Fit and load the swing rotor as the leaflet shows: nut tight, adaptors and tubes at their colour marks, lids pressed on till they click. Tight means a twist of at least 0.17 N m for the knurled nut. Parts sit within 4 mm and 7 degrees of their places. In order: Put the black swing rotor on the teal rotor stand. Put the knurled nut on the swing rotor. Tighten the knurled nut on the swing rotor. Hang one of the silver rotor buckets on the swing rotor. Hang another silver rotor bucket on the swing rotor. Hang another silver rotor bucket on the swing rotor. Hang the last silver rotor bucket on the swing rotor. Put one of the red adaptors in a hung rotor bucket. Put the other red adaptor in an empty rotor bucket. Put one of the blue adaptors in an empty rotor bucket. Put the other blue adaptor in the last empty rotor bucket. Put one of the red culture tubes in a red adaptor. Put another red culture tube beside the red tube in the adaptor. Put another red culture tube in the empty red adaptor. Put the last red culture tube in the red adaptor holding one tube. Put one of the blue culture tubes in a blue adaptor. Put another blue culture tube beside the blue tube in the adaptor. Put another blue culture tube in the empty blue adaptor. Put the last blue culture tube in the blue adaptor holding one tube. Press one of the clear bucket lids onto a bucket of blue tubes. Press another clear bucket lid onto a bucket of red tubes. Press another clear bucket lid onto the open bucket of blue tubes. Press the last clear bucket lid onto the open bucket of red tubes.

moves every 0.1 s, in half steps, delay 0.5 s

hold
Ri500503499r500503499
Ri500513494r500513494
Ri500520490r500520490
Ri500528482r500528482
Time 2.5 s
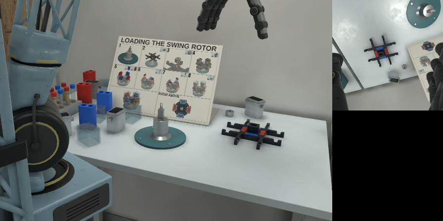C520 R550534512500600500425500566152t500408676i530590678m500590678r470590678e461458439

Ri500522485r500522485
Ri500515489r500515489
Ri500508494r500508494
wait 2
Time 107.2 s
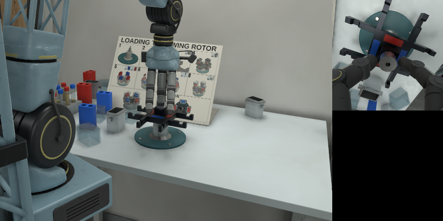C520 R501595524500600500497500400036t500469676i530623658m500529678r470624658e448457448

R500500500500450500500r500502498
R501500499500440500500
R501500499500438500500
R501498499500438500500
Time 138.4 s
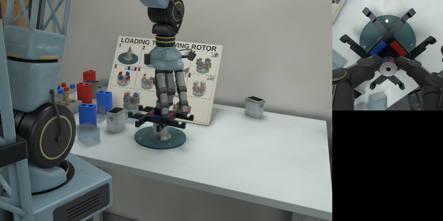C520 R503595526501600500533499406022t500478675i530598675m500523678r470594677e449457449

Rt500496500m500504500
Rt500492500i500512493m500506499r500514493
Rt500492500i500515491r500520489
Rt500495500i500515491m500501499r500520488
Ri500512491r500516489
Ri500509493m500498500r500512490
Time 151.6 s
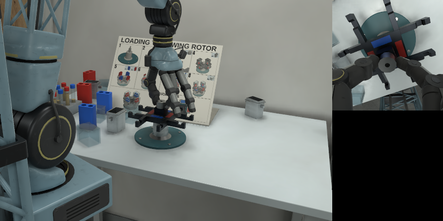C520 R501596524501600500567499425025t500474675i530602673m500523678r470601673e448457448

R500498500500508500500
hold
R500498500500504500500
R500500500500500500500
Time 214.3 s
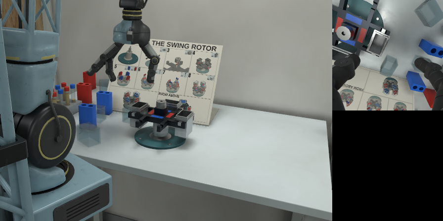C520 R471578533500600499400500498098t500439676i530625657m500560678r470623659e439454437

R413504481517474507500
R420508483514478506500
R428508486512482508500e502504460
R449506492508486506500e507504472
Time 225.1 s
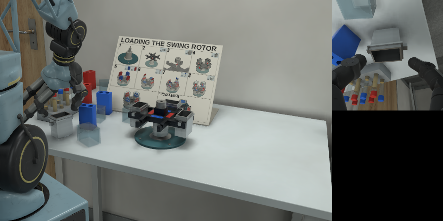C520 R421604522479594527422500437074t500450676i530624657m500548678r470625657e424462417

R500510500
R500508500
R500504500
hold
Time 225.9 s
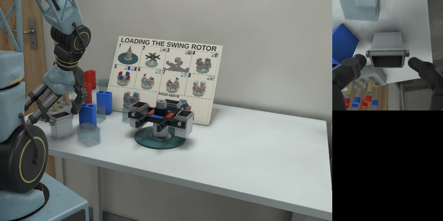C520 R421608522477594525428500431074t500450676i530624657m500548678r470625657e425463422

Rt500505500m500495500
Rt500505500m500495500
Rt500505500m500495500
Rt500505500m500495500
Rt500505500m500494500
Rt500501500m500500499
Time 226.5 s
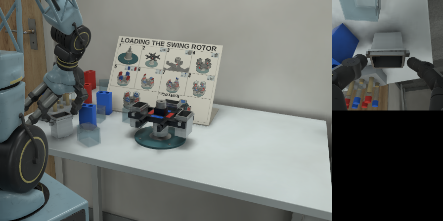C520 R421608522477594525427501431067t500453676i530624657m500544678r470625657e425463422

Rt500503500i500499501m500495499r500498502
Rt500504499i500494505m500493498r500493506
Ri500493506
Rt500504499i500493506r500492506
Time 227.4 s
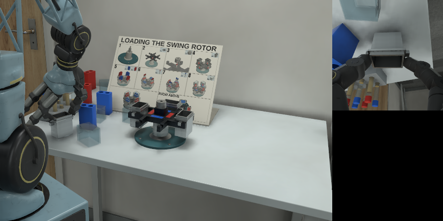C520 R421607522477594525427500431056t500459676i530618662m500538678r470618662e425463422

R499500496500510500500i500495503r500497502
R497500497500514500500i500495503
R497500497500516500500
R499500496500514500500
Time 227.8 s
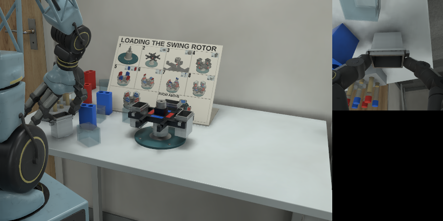C520 R421607522477594525427500432055t500459676i530612667m500538678r470608669e425463422

R499498496500514500500
R499498496500516500500
R499500496500514500500
R499500496500512500500
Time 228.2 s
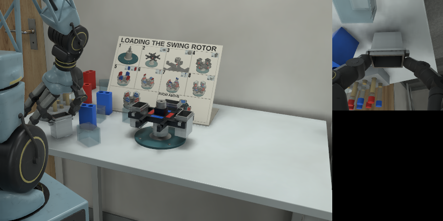C520 R421607522479594527421500439055t500459676i530606671m500538677r470605671e425462420

R497500497500512500500
R497500497500510500500
hold
hold
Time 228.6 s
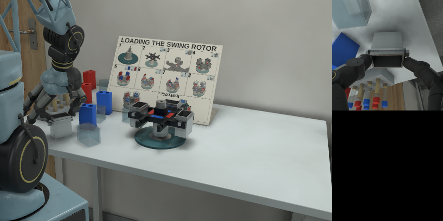C520 R421607521482594529414500448055t500459676i530605671m500537677r470605671e424462417

Rm500496500
Rt500501500m500498500
Rt500499500m500501500
hold
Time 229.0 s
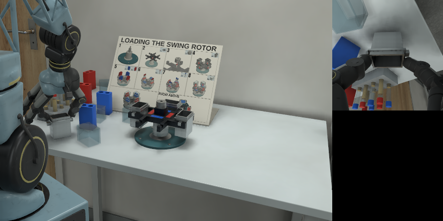C520 R421607520484594531411500454056t500459676i530605671m500538678r470605671e423462416

Rt500499500m500501500
Rt500499500m500501500
Rt500497500m500503500
Rt500493500i500505497m500507500r500505497
Rt500490500i500512492m500510500r500512492
Rt500489500i500515490m500512500r500514490
Rt500488500i500513490m500512500r500513490
Rt500490500i500508493m500510500r500509493
Ri500504496r500506495
hold
Ri500505496
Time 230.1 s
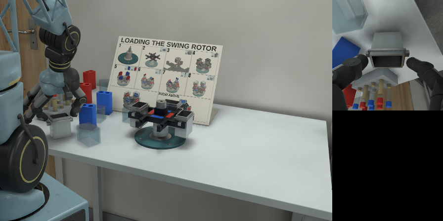C520 R421607520484594530411500454074t500450676i530615665m500548678r470615665e423462416

Ri500505496r500501499
Ri500505496
hold
hold
Ri500502498
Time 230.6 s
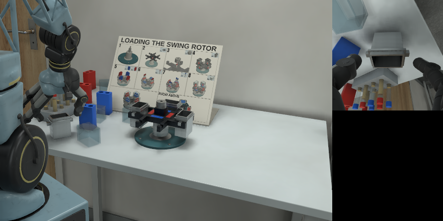C520 R421607520484594530411500454093t500441676i530619662m500557678r470624658e423462416

Ri500502498
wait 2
R501502499
R501502499500496500500i500503497
R500504500500494500500
R499506501500492500500
R499510501500490500500
R500512500500492500500
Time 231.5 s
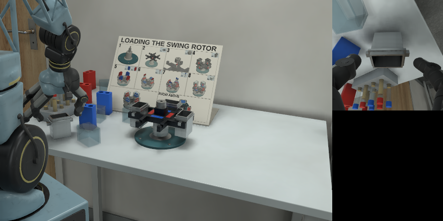C520 R421607520484594531411500454094t500441676i530623659m500557678r470624657e423462416

R500512500500494500500
R500510500500496500500
R500510500
R500510500
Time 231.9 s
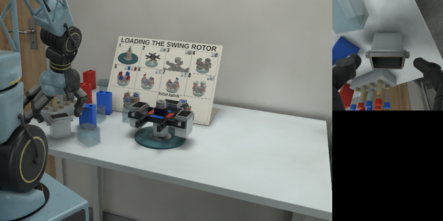C520 R421608520483594530414500450094t500441676i530622659m500557678r470624657e424462418

R500508500
R499506499
hold
R500502500
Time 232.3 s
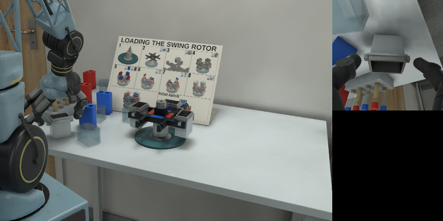C520 R420611520481594529416500446094t500441676i530622659m500557678r470624657e425463421

hold
hold
Rt500502500i500502498m500497500
Rt500505500m500494500
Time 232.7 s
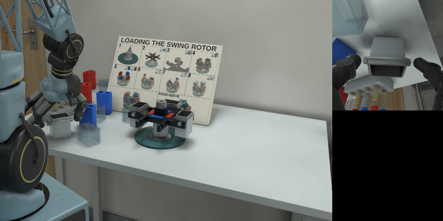C520 R420613520481594529416500446094t500441676i530622659m500557678r470624657e425463422

hold
Rm500494500
Rt500503500m500495500
Rt500504500
Rt500500501m500499500
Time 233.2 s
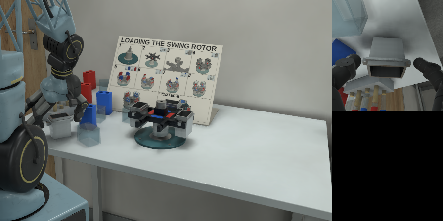C520 R420613520481594529416500446092t500441676i530622659m500556678r470624657e425463423

Rt500503500i500502498m500495500r500499501
Rt500506500i500499501m500490500r500495505
Rt500508499i500495504m500487499r500493506
Ri500492506r500493506
Rt500509499i500491506m500487498r500492506
Ri500492506m500487499r500492506
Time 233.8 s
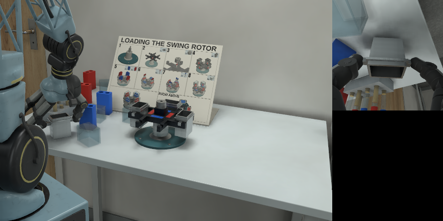C520 R420613520482594529416500446082t500445676i530621660m500550678r470624657e425463423

Ri500492505r500492506
Ri500492505r500492505
Ri500496503r500492505
Ri500495503r500493504
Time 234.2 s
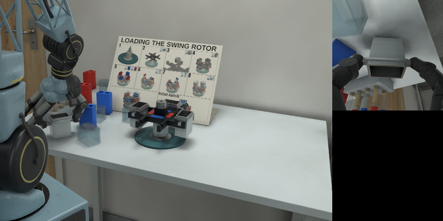C520 R420613520481594529416500446079t500446676i530613666m500549678r470617663e425463423

R500498500i500497502r500492504
R501494499i500502499
R501488499r500494503
R501478501r500494502
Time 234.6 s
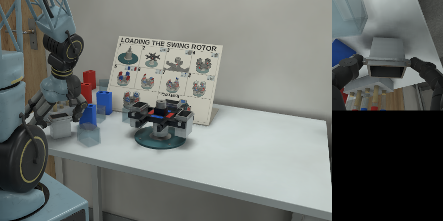C520 R420613520481594529416500446079t500447676i530605672m500549678r470607670e425463423

R503470503
R506460503
R506450503
R507440505
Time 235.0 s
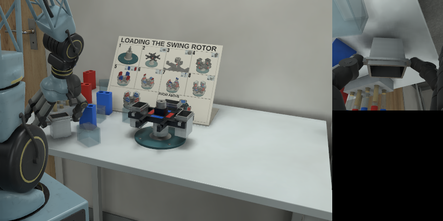C520 R421612520481594529416500446079t500447676i530603674m500549678r470599674e425463421

R511434506500502500500
R526432511500510500500
R543440515500516500500
R563454522500524500500
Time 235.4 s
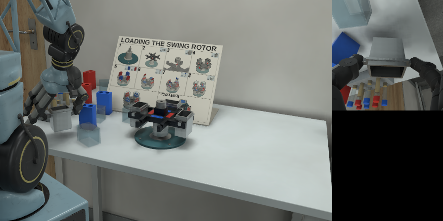C520 R421603521481594529416500446079t500447676i530606672m500549678r470594676e423462414

R575470524500532500500
R581480518500534500500
R583484509499534499500
R587488495499534499500
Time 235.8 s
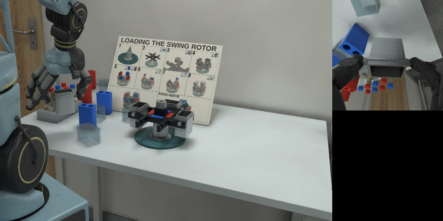C520 R427590523483594530413500452079t500447676i530606672m500549678r470594676e421462406

R586494482500534500500
R584498470501534499500
R583502463500534497500
R581502462500534497500
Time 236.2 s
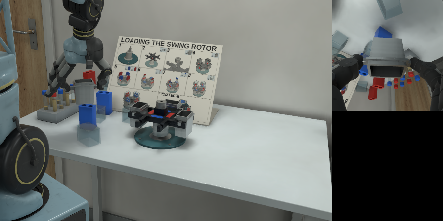C520 R444584527491594533403500474079t500447676i530606672m500549678r470594676e422462408

R578502464499532499500
R571500465499528499500
R565500471499526499500
R558500472499524499500
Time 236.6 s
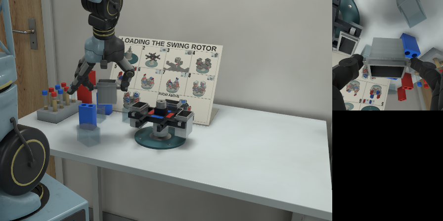C520 R463584521499594534400499499079t500447676i530606672m500549678r470594676e421462406

R554502476499522499500
R547502477501520499500
R542504478501516499500
R534508480499512499500
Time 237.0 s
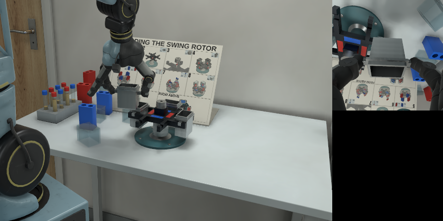C520 R479584514507594534402499521079t500447676i530606672m500549678r470594676e421462405

R525514486499510499500
R515518487
R508518488
R503514492
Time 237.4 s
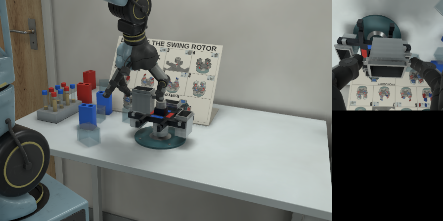C520 R489585509512594533406499535079t500447676i530606672m500549678r470594676e421462406

R500508494
hold
R501500499
hold
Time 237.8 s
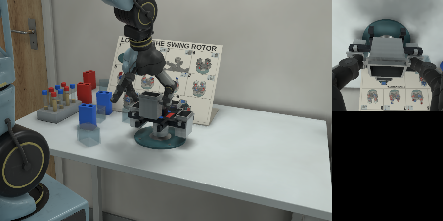C520 R493589506513594532408500539079t500447676i530606672m500549678r470594676e422462408

hold
hold
R499502499499500501500
R497504500
R497506500500500503500
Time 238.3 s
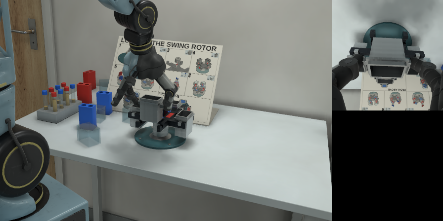C520 R493590505514594532408500539079t500447676i530606672m500549678r470594676e422462408

R497508500500500503500
R499510499
R499510501
R499510501
R499510501
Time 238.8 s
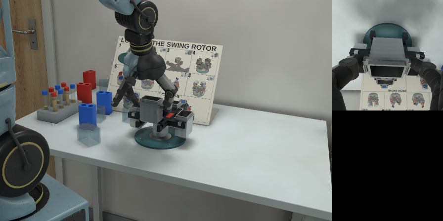C520 R493590505513594531408500539079t500447676i530606672m500549678r470594676e423462408

R500510500
R501508499
R501508499
R500508500
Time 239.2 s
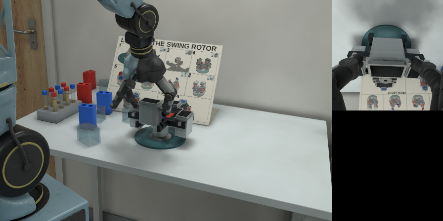C520 R493593505512594531408499539079t500447676i530606672m500549678r470594676e424462410

R500510500
R500510500
R500512500
R499512499
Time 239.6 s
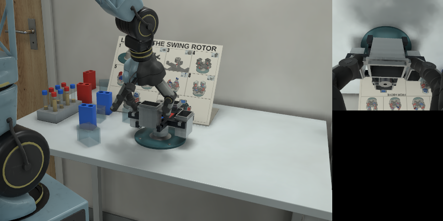C520 R493595505512594531408499539079t500447676i530606672m500549678r470594676e425462411

R499510499
R499508499
R500508500
R500508500
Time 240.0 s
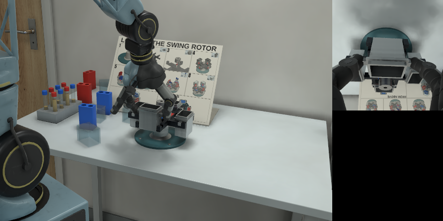C520 R493597505512594531408499539079t500447676i530606672m500549678r470594676e426462413

R500510500
R501510499
R501510499
R501510499
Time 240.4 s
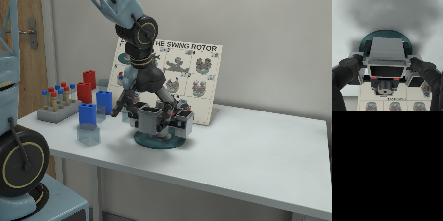C520 R493600505512594531408499539079t500447676i530606672m500549678r470594676e427462414

R500510500
R500510500
R500508500
R500508500
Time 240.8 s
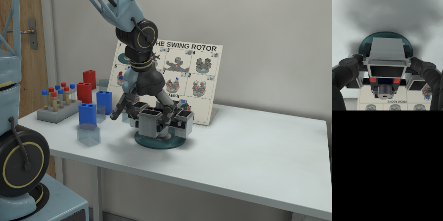C520 R493602505512594531408499539079t500447676i530606672m500549678r470594676e428462416

R500506500
R501504499
hold
hold
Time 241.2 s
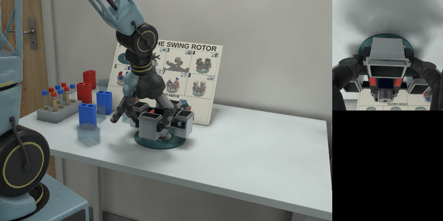C520 R493604505512594531408499539079t500447676i530606672m500549678r470594676e429462417

Rm500487498
R500502500t500504500i500501499m500494499
Rt500499500i500501500m500500501
Rm500501500
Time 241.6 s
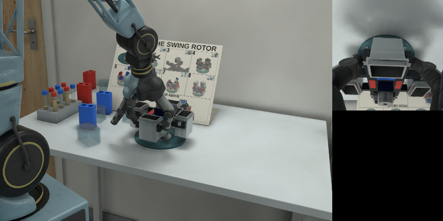C520 R493605505512594531408499539079t500447676i530606672m500549678r470594676e429462418

Rt500499500
Rt500499500m500501500
Rt500498500i500502499m500502500r500504498
Rt500494500i500503498m500506500r500507497
Rt500492500i500510493m500508500r500515492
Rt500494500i500508494r500521488
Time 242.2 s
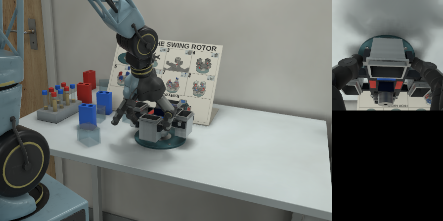C520 R493606505512594531408499539082t500445676i530606671m500551678r470594676e429463418

Rt500497500i500507495r500519488
Ri500510492m500501500r500515489
Rr500508493
Ri500509492r500505496
Rr500503498
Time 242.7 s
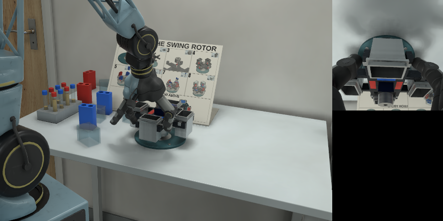C520 R493606505512594531408499539094t500440676i530610669m500557678r470604671e430463418

Rr500502499
Ri500504496
hold
hold
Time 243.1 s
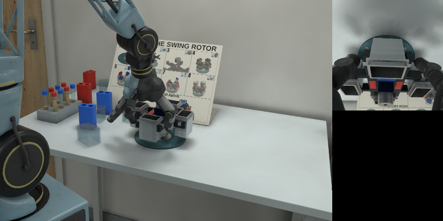C520 R493606505512594531408499539097t500439676i530621661m500559678r470622659e430463418

R500494500i500503497
R497484500
R497472500
R501462501
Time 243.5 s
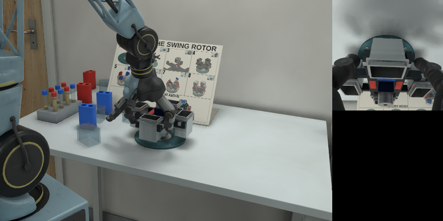C520 R493606505512594531408499539097t500439676i530621660m500559678r470624658e430463418

R503452500499502499500i500503497
R503444500
R500444500
R500452500i500503497
R499462499
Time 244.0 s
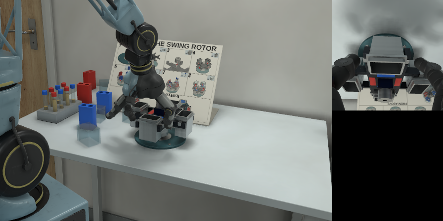C520 R493601505512594531408499539097t500439676i530620661m500559678r470624658e427462414

R499468501i500503497
R499476501i500503497
R500486500i500503497
hold
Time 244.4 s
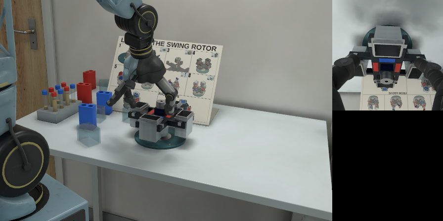C520 R493590505513594531408500540097t500439676i530619662m500559678r470624658e422462408

R501498501i500505496
hold
hold
R494500505t500502500i500506494m500499500
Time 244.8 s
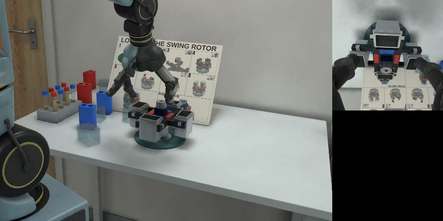C520 R493584505513594530408500540097t500439676i530617664m500559678r470624658e420463405

R488498511t500505500m500495500
R481496520t500509500m500492500
R473494530t500511500m500489500
R464494541500502500500m500489500
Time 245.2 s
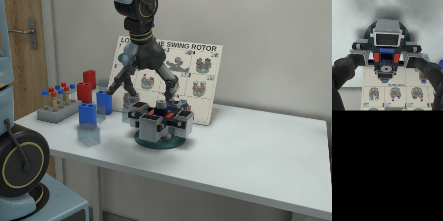C520 R493583505513594530408500540097t500439676i530620662m500559678r470624658e420462405

R457492547t500507500m500488500
R448492555t500508500m500488500
R443490562501502499500t500510500m500488500
R440488568t500512500m500495500
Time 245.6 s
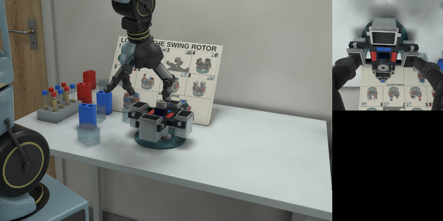C520 R490583508513594530408500540087t500444676i530619662m500554678r470624658e420462406

R438488569t500511500m500495500
R438490572501500501500t500502500i500505496m500495499
R437492573t500503499i500502498m500489498r500498502
R440494573503502500500t500502500i500505495m500498500r500501499
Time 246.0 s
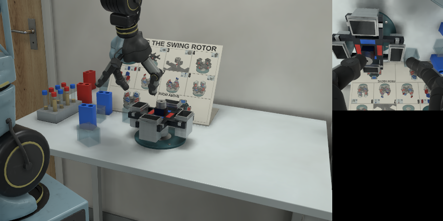C520 R480581519514594530409500541064t500453676i530619662m500540678r470624658e421462409

R444494575i500504496m500499500r500501499
R449494578t500503501i500503497m500504501
R453498580503500500500t500502500r500502498
R459500580
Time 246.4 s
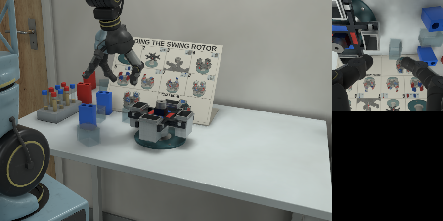C520 R466579535514594530409500542048t500462676i530620661m500533678r470624658e424462417

R463502582503502500500i500503497
R462502583i500503497
R462502583504500499500i500504497r500503497
R457502584504500499500i500505496
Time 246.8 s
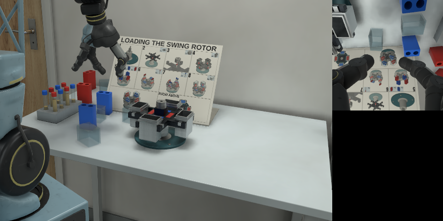C520 R455577551515594531410500543043t500464676i530619662m500531678r470623659e428463428

R457504587
R460504587i500505496
R463502584504502499500i500505495e511530571
R465502583i500504496e513532571
